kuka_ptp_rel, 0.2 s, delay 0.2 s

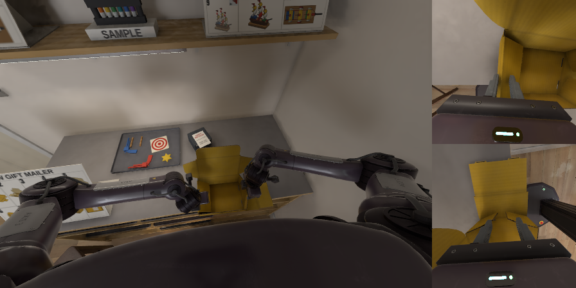R joints 42 53 -79 111 -71 -36 51, 320 -197 884, 0 0 -100, -100 5 0, 53. L joints 51 33 -100 110 -52 -52 -32, 321 38 879, 26 -12 -96, -5 -99 11, 23. Torso joints 887. Base. Head -9 54. Camera 124 -11 1588, 57 -9 -81, -15 -99 0

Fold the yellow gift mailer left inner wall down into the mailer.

R: PTP_REL {A1 -0.04, A2 0.01, A3 -0.04, A4 0.17, A5 -0.04, A6 -0.15, A7 0.16}
R: GRIP(53.9)
L: PTP_REL {A1 -0.24, A2 -0.67, A3 -0.43, A4 -0.68, A5 0.42, A6 -0.88, A7 -0.16}
L: GRIP(37.1)
